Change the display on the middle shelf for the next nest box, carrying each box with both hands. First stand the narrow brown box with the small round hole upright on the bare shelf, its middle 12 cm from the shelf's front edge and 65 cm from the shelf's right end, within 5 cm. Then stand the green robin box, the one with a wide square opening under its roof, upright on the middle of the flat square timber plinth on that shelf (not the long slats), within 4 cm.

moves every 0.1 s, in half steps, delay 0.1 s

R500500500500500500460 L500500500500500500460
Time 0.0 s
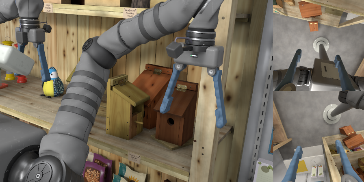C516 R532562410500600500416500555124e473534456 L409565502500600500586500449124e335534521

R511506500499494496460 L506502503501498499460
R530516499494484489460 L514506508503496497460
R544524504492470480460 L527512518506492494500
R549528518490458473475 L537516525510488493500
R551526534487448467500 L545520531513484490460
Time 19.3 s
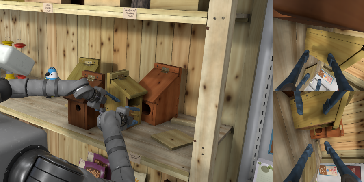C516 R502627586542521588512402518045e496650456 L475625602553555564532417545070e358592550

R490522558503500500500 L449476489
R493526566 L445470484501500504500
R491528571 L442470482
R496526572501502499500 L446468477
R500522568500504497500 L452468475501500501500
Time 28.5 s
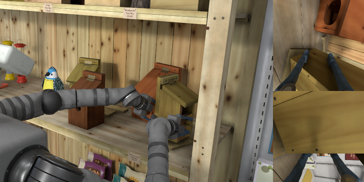C516 R564630569560523576515403518045e516646442 L532630595558555560535416542070e415595529

R467518518 L531514463500508494500
R467516518500492500500 L528512463499508496500
R467508518
L528498463
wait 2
R487500504500496500500 L511498480499506496500
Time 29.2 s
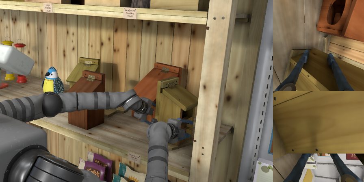C516 R565633569561523576514403518045e515648441 L532633595558554560535416542070e416598528

R503496486500498500500 L494498494500504497500
R499490459500500500500 L482492504
R492486432 L472486517
R486484418 L463480531503496497500
R479484419 L463480534506492497500
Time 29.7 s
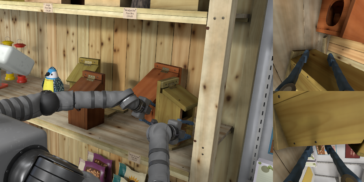C516 R564632561561523576514403517045e517650437 L529632596560554560534416541070e412597531

R476484422 L462478538511488497500
R472484429 L459478544514488497500e472478520
R470484439 L456476552516488496500e470468518
R469484446 L453474558517488494500e470468518
R468486450 L452476562516490493500e470470516
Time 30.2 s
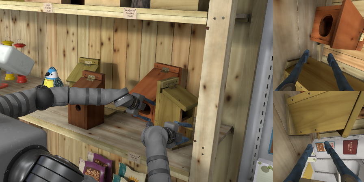C516 R558628546560523576514403517045e522654424 L521627605556546569529411536070e405594536

R465488456 L452476562516492493500e469480517
R465488462 L453478564513496493500e465490518
R466488466 L456478561511498492500
R469488472 L460482559508502492500
R473490476 L463486557508504492500
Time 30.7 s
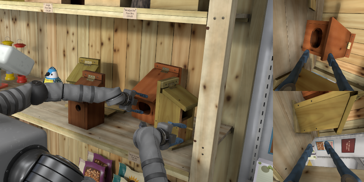C516 R551625537560523576514403518045e524655417 L511622619555536576522407528070e398590539

R476492482 L469486548507506493500
R482496487 L475488537507506496500
R489498492 L484492521
hold
R499500499 L499500504501502499500
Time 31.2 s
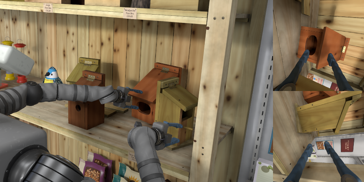C516 R546624534561523576514403518045e524655416 L505620627559530575520405523070e392592543

L499500501
hold
hold
L510498510503500497500
L520498520506502494500
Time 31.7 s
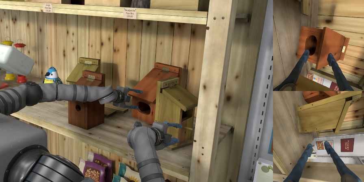C516 R546624534561523576514403518045e524655416 L505620627560529575519404522070e391593543

L530498533508504492500
L532496538510506490500
L531498537510504490500
L527498533510504490500
L521500524
